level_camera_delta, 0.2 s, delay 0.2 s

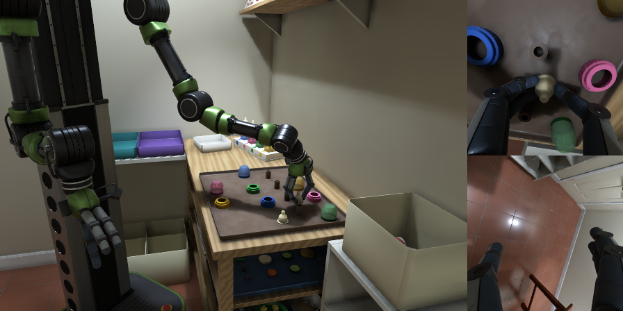R -268 402 553, 46 73 -50, 50 -68 -54, 126, tips 0 -75 146, 12 74 147, -12 74 147. L 234 508 1033, 0 100 0, 93 0 37, 20, tips 0 20 145, 12 -17 147, -12 -17 147. Base. Camera 1350, 0 32 95, 100 0 0

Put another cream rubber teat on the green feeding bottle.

R500500500i500500500m500500500 L489435547500493500485t500492497i500507498m500507498 B500500500
